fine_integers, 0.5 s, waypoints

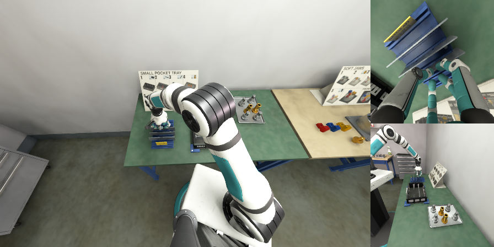R 352 515 82, 0 0 -100, 92 40 0, 19, tips 0 -8 147, 25 -8 147, 13 18 147, -13 18 147, -25 -8 147. Base. Camera 6 215 799, 50 19 -85, 35 -94 0
35246,51485,8150,-17205,-26260,-23,1891,0,-809,14658,2489,-799,14676,1325,1767,14650,-1295,1801,14682,-2494,-827,14654,0,0,0

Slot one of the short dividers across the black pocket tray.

35282,51421,6558,-17357,-26243,78,1871,0,-796,14657,2539,-861,14676,1283,1829,14646,-1341,1854,14678,-2511,-821,14651,-3,-6,0
